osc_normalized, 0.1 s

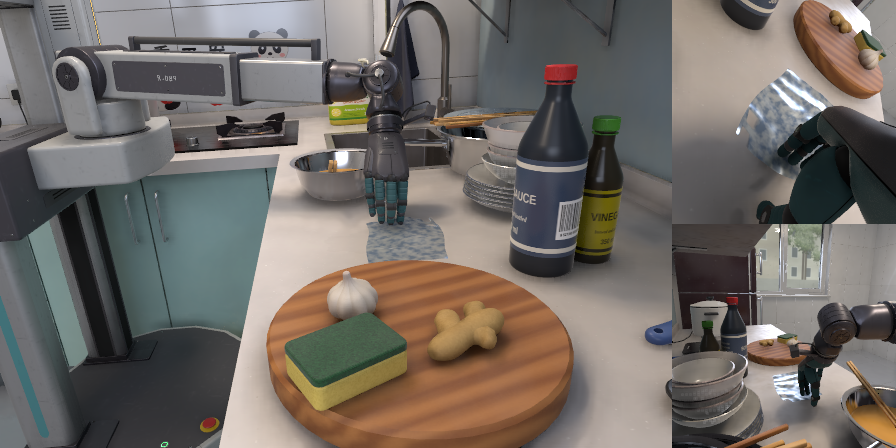R 642 -305 839, 0 14 -99, -10 -99 -14, 50, tips 15 15 122, 21 80 123, 4 81 123, -12 81 120, -28 82 106. Camera 499 -1130 1141, 4 93 -36, 100 -6 -6

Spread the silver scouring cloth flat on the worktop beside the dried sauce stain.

[-0.001, 0.039, -0.006, 0.000, 0.000, 0.000, -0.07, 0.000, 0.000, 0.000, 0.000, 0.000, 0.000, 0.000, 0.000, 0.000, 0.000, 0.000, 0.000, 0.000, 0.000, 0.000]
